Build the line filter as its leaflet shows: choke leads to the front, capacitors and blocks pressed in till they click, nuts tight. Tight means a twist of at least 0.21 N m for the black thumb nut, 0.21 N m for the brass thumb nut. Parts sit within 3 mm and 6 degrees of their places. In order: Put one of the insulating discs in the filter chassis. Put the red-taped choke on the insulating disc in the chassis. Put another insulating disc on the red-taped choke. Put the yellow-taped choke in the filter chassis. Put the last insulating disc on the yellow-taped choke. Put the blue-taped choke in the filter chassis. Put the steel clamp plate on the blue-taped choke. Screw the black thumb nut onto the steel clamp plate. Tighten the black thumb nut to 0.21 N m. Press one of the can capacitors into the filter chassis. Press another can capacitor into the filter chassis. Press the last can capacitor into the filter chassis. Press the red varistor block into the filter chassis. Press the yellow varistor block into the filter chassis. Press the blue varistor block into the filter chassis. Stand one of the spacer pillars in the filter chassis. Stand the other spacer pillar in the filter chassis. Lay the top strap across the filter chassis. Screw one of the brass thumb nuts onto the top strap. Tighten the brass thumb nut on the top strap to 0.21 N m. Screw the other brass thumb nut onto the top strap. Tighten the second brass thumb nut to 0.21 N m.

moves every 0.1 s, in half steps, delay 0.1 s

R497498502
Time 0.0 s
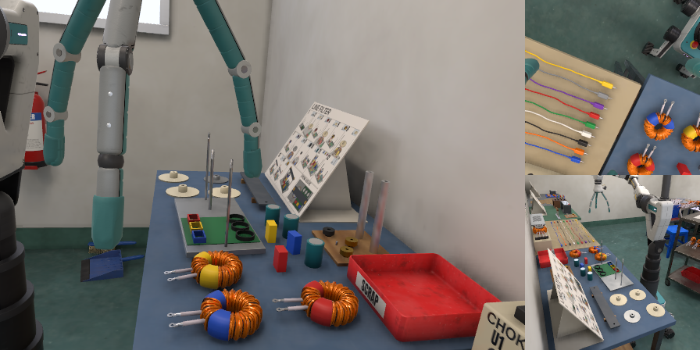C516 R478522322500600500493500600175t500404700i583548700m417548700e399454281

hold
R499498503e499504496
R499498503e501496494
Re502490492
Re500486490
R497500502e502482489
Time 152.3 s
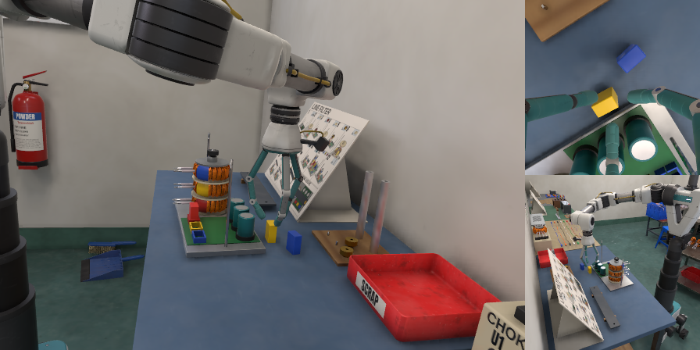C516 R512578449499600501426500433038t500474699i522513699m478513700e473493370

hold
R496510505
R496522508
R495528506
R496524505
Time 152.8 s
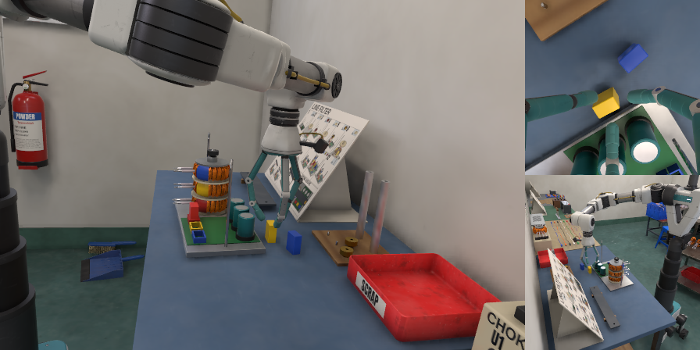C516 R512579450499600501426500433038t500474699i522513699m478513700e473494370

R497514502
hold
R496502501
Rm498501500
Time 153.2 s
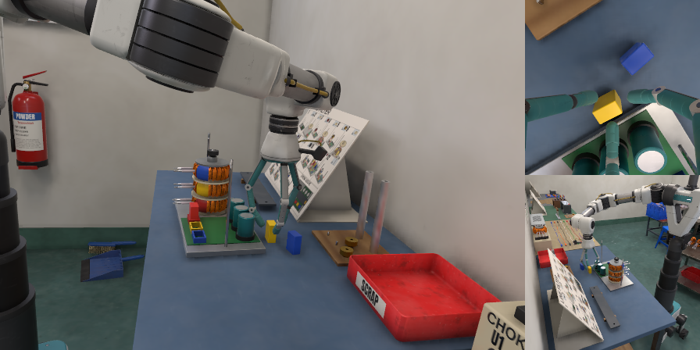C516 R512583450499600501426500433037t500474699i522513699m479512700e473495371

R496500501499502498500m497502500
hold
hold
Rm496503500
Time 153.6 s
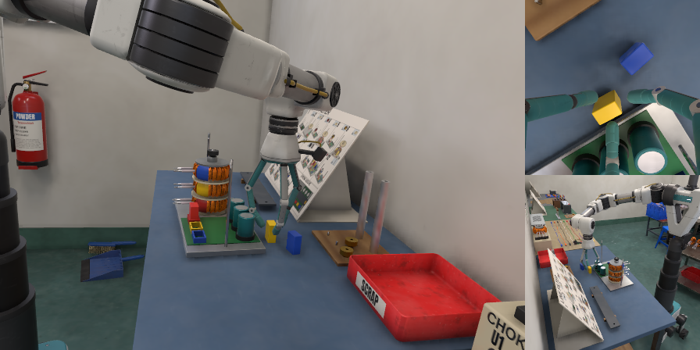C516 R512583450499600501425500434037t500474699i522513699m480512699e473495371

Rt500504500i496497500m503498500
Rt500510500i491495500m509495500
R497500502t500511500i490494500
R498498501t500511500i490495500m509495500
Rt500503499i495497498m505497498
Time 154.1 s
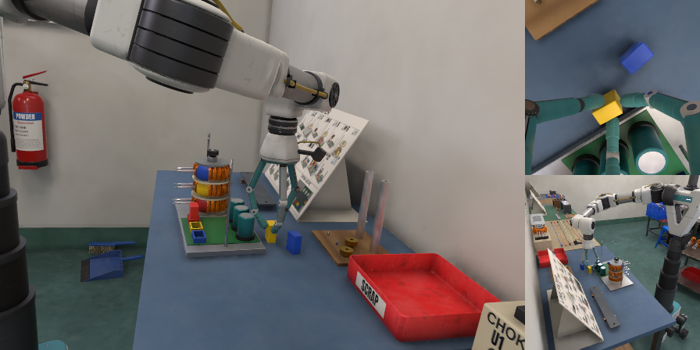C516 R512583450500600500425500434019t500484699i513507699m486509699e473495371

Rt500509496i487493494m515490493
R497490499t500514493i482489490m521486489
R498476501t500512495i487493494m515489493
R497452502i488494495
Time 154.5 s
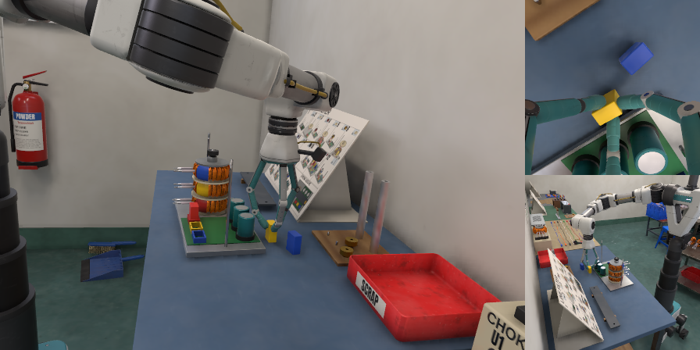C516 R512583450500600500425500434015t500485698i511505698m488508698e473495371

R495426503i488495496m514489494
R481406508500498500500
R461396517500496500500
R431406526
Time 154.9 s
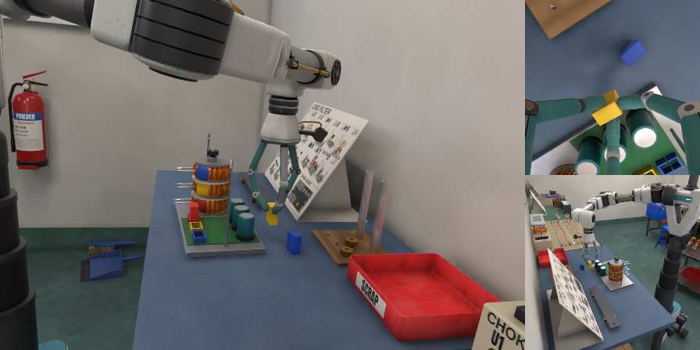C516 R511571451500600501426500433015t500485698i511506698m488508699e474492370

R404426530500496500500
R385452524m514488493
R373478513
R373504493e485498471
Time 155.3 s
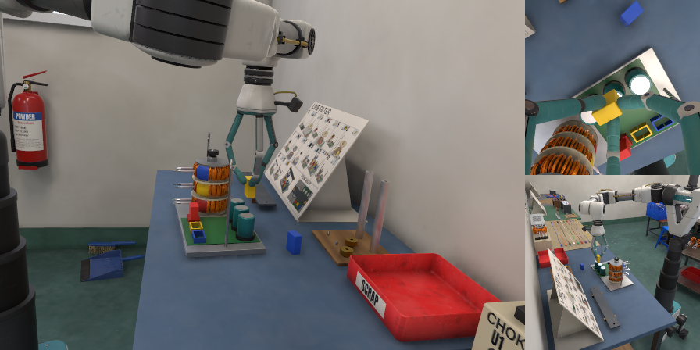C516 R496560455501600501427501432015t500485698i511506698m488508698e474488369

R379528472499496503500
R397544457499494503500i487494495m515486492
R420554451499492503500i488495495m514487493
R445556460t500511497i489495496
